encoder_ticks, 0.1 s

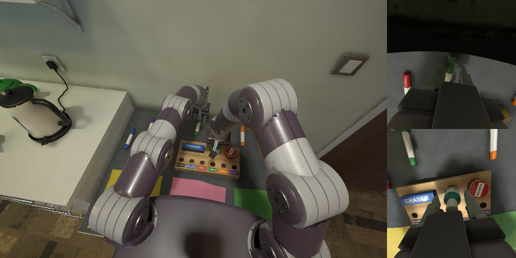R joints -27 28 31 97 -18 15 43, 431 -23 904, 17 0 -98, 2 -100 0, 60. L joints -11 82 -3 45 0 51 7, 632 77 834, 8 -1 -100, -9 -100 1, 41. Torso joints 745. Base. Head 10 55. Camera 16 12 1610, 57 10 -82, 17 -99 0
1745,2368,2401,3155,1846,2220,2532,60,1920,2985,2019,2556,2044,2625,2122,41,745,0,0,2048,2157,2671

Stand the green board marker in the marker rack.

1747,2326,2368,3182,1891,2267,2484,60,1921,3002,2018,2542,2044,2622,2123,51,745,0,0,2048,2157,2671
